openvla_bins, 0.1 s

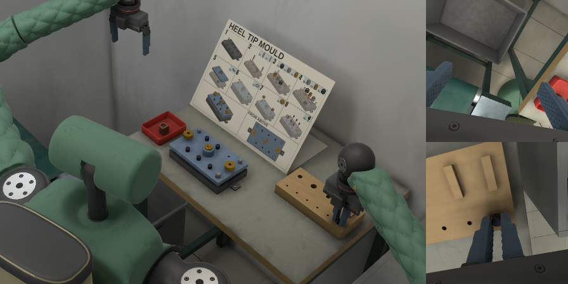R 329 200 1661, -6 75 66, 69 51 -52, 12. L -256 -303 1979, -6 74 67, 84 39 -37, 110. Camera 1283, 6 -75 -66

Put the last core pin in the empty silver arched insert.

128 127 127 128 128 128 0 128 128 128 128 128 128 255
